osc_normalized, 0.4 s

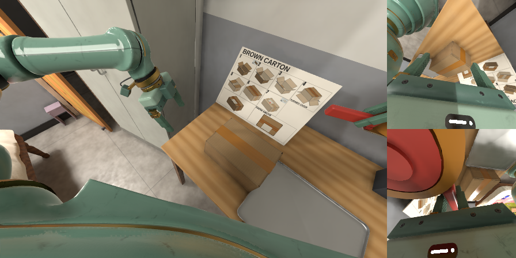R 502 -413 258, 6 43 -90, -99 15 1, 22. L 393 143 243, -1 -41 -91, 100 -2 0, 100. Base. Camera 136 16 581, 54 14 -83, 25 -97 0

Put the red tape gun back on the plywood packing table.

[0.033, -0.146, -0.546, 0.003, 0.000, 0.045, 0.99, 0.000, 0.000, 0.000, 0.000, 0.000, 0.000, -0.81, 0.000, 0.000, 0.000]
